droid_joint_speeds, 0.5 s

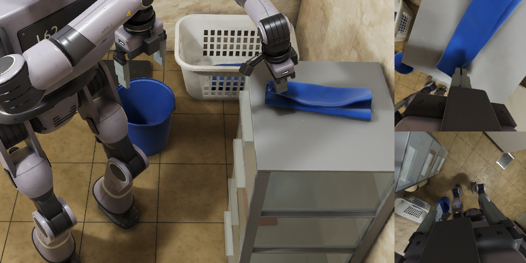R joints 108 -2 -79 87 108 -101 93, 337 61 439, 0 0 -100, 0 -100 0, 94. L joints 68 51 -59 90 -118 105 -88, 506 378 285, 10 22 -97, 88 -47 -2, 3. Torso joints 378. Camera 1004 -476 1258, -43 47 -77, 71 70 3

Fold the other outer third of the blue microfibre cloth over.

[0.00, 0.01, 0.00, 0.00, 0.00, 0.00, 0.00, 0.00, -0.11, 0.10, -0.05, 0.10, -0.01, -0.20, -0.30, 0.94, 0.000]
